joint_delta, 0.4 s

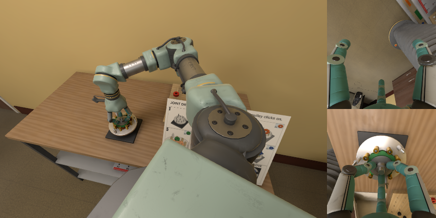R joints 84 57 -99 107 -125 93 -61, 461 -316 91, 0 0 -100, -10 -100 0, 28, tips 0 -23 146, 19 11 147, -19 11 146. L joints 112 60 -74 122 -120 147 -80, 346 292 384, 0 0 -100, 0 -100 0, 142, tips 0 82 147, 71 -41 147, -71 -41 147. Torso joints 443. Base. Head -58 48. Camera 67 -67 627, 35 -57 -74, -85 -53 0

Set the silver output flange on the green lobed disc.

R505501500503501505499504t500499500i503502500m499501500 B500500500 E500500
